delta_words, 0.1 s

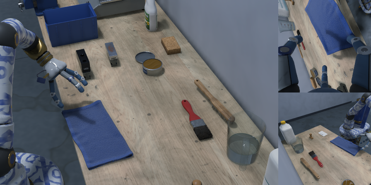R -275 970 1222, 62 71 -33, -43 66 61, 130, tips 0 -72 147, 63 36 147, -64 37 147. Camera 1074, -2 63 78, 100 4 0

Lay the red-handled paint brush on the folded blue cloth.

R right 50 down 4 near 4 tipaway 7 cw 5 tipleft 1 close 16t500507500i490494500m509495499
